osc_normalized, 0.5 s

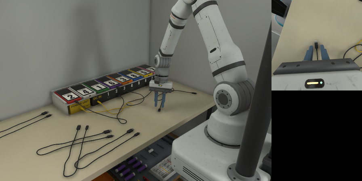R 455 -50 35, -10 14 -98, 81 58 0, 24. Base. Camera -250 708 600, 69 -58 -43, -65 -76 0

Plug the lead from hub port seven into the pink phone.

[0.000, 0.000, -0.029, 0.000, 0.000, 0.000, 0.56, 0.000, 0.000, 0.000]
